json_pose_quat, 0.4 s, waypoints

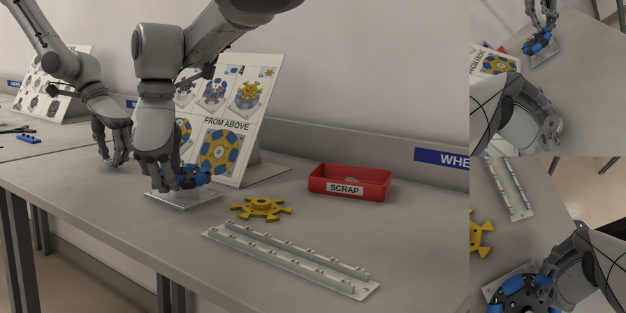R 460 109 857, 30 39 -87, -52 -70 -50, 14, tips 16 35 134, 25 66 135, 8 66 135, -11 43 65. L 397 400 824, 0 0 -100, -54 84 0, 21, tips 15 -30 134, 25 -70 135, 7 -66 134, -11 -46 60. Camera 243 -661 1114, 39 88 -26, 91 -40 0
{"right": {"position": [0.460, 0.109, 0.857], "rotation": [0.242, -0.917, 0.306, -0.083], "gripper": 0.014, "thumb": [0.016, 0.035, 0.134], "index": [0.025, 0.066, 0.135], "middle": [0.008, 0.066, 0.135], "ring": [-0.011, 0.043, 0.065]}, "left": {"position": [0.397, 0.400, 0.824], "rotation": [0.001, 0.279, -0.960, 0.001], "gripper": 0.021, "thumb": [0.015, -0.030, 0.134], "index": [0.025, -0.070, 0.135], "middle": [0.007, -0.066, 0.134], "ring": [-0.011, -0.046, 0.060]}}

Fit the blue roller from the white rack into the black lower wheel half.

{"right": {"position": [0.460, 0.110, 0.871], "rotation": [0.242, -0.917, 0.306, -0.082], "gripper": 0.000, "thumb": [0.018, 0.054, 0.127], "index": [0.024, 0.056, 0.132], "middle": [0.006, 0.055, 0.131], "ring": [-0.011, 0.044, 0.062]}, "left": {"gripper": 0.006, "thumb": [0.012, -0.063, 0.122], "index": [0.022, -0.048, 0.125], "middle": [0.007, -0.059, 0.131]}}
